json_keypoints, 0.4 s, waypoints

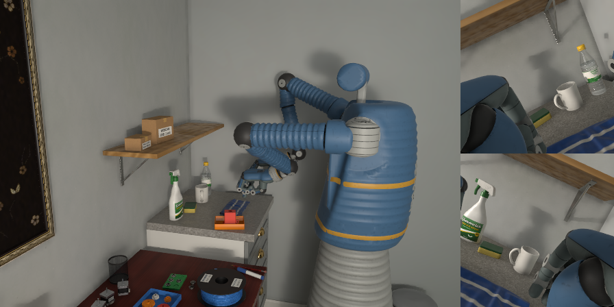R 554 -382 990, 40 16 -90, 91 0 41, 28, tips 26 48 198, 37 102 200, 7 102 200, -22 102 194. L 565 -173 987, 40 -15 -90, -92 0 -40, 0, tips 38 -71 129, 31 -81 199, 11 -70 120, -18 -65 107. Camera 128 1709 1637, 26 -94 -21, -96 -27 0
{"right": {"points": [505.2, -400.8, 1098.5, 531.6, -381.5, 980.5, 575.5, -381.5, 1000.2], "thumb": [26.4, 47.8, 197.8], "index": [36.9, 101.8, 199.8], "middle": [6.9, 101.7, 199.7], "ring": [-22.0, 102.3, 193.9]}, "left": {"points": [517.6, -154.8, 1095.9, 556.2, -173.3, 983.4, 574.5, -173.3, 991.4], "thumb": [37.7, -71.1, 128.6], "index": [31.2, -80.9, 199.5], "middle": [10.6, -70.0, 120.0], "ring": [-18.4, -64.6, 106.7]}}

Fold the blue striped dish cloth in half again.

{"right": {"points": [504.7, -400.0, 1097.7, 531.5, -381.1, 979.8, 575.3, -381.2, 999.5], "thumb": [26.3, 47.4, 198.0], "index": [36.8, 102.1, 199.6], "middle": [6.9, 102.2, 199.5]}, "left": {"points": [527.7, -145.3, 1062.4, 566.5, -164.3, 950.0, 584.8, -164.2, 958.1], "thumb": [36.6, -70.4, 128.4], "index": [31.9, -77.4, 198.0], "middle": [10.4, -69.6, 119.5], "ring": [-18.6, -64.0, 107.2]}}
